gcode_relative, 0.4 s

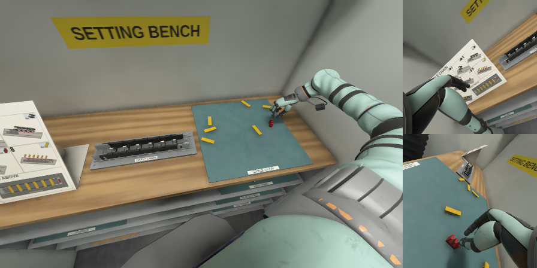R 364 -590 72, 0 0 -100, 62 79 0, 1, tips 13 29 105, 14 49 106, 5 37 62. L 323 339 265, -1 1 -100, -100 -1 1, 81, tips 13 10 103, 18 -89 104, 3 -90 105. Base. Head -29 47. Camera 105 -39 542, 53 -33 -78, -48 -87 4

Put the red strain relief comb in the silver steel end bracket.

T1 G91 G1 X-0.4 Y0.8 Z-14.9 A-0.2 B0.2 C1.2 S14.1
T1 M100 (thumb) 0.0 -8.8 0.0
T1 M100 (index) -1.9 9.2 -0.3
